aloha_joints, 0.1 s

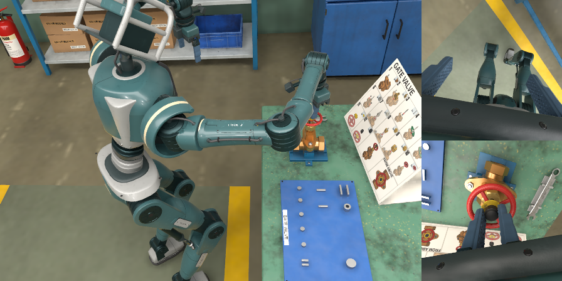R joints 103 49 -98 85 -82 92 -136, 520 -290 189, 0 0 -100, 13 99 0, 19. L joints 111 48 -79 126 -63 102 -98, 314 161 287, 0 0 -100, 0 -100 0, 110. Torso joints 372. Base. Camera -250 -1054 1196, 31 62 -72, 84 -53 -9
[1.931, 0.838, -1.378, 2.196, -1.097, 1.789, -1.706, 1.00, 1.793, 0.850, -1.718, 1.485, -1.430, 1.604, -2.382, 0.18, 0.372, 0.000, 0.000, 0.000]

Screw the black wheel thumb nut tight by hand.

[1.931, 0.838, -1.379, 2.196, -1.097, 1.789, -1.706, 1.00, 1.792, 0.849, -1.721, 1.484, -1.430, 1.601, -2.008, 0.11, 0.372, 0.000, 0.000, 0.000]
